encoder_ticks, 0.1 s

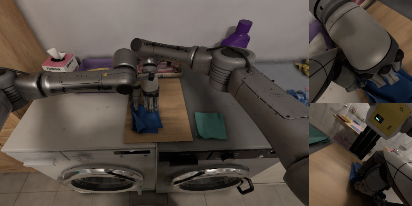R joints 82 15 -77 58 129 -109 -118, 558 4 35, -25 0 -97, -97 0 25, 8, tips 17 39 134, 25 63 135, 6 63 135, -12 64 131. L joints 66 44 -71 117 64 -88 85, 558 80 36, -43 0 -90, -90 0 43, 9, tips 17 -39 134, 25 -63 135, 6 -64 135, -11 -64 131. Torso joints 706. Base. Head 0 49. Camera 135 1 551, 66 0 -76, 0 -100 0
2976,2224,1175,2706,3512,805,707,8,17,39,134,25,63,135,6,63,135,-12,64,131,2797,2548,1245,3381,2776,1045,3013,9,17,-39,134,25,-63,135,6,-64,135,-11,-64,131,706,0,0,2048,2048,2603

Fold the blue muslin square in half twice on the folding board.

2977,2222,1179,2696,3510,799,700,20,15,33,134,25,68,135,6,69,135,-12,69,131,2799,2547,1246,3376,2778,1045,3010,20,16,-33,135,25,-69,135,6,-69,135,-11,-68,131,706,0,0,2048,2048,2603
